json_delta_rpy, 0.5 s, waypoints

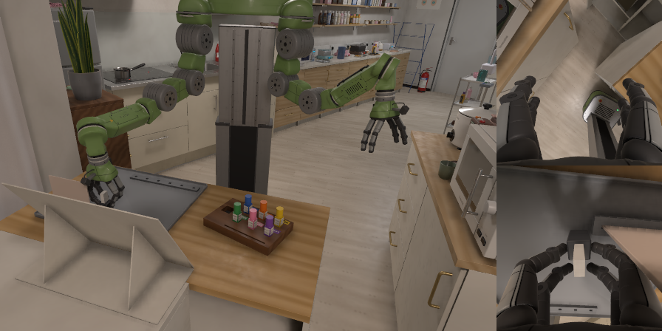R 533 -419 53, -9 1 -100, -15 -99 0, 32, tips 18 -24 146, 18 25 147, -18 19 146, -18 -17 147. L 391 509 253, 15 15 -98, 46 -89 -6, 126, tips 18 74 147, 18 -74 147, -18 -74 147, -18 74 147. Base. Camera 1490 83 672, -90 -3 -43, -5 100 4

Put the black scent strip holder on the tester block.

{"right": {"position": {"x": 0.0, "y": 0.0, "z": 7.1}, "grip": 0.24, "thumb": {"thumb_x": 1.0, "thumb_y": 0.0, "thumb_z": 0.0}, "index": {"index_x": 0.0, "index_y": -1.1, "index_z": -0.5}, "middle": {"middle_x": 0.0, "middle_y": -7.5, "middle_z": 0.0}, "ring": {"ring_x": 0.0, "ring_y": 6.4, "ring_z": 0.0}}, "left": {"position": {"x": 0.2, "y": -0.3, "z": 0.1}, "rotation": {"roll": 0.1, "pitch": -0.1, "yaw": 0.0}}, "base": {"forward": -0.1, "left": 0.3, "turn_left": 0.0}}
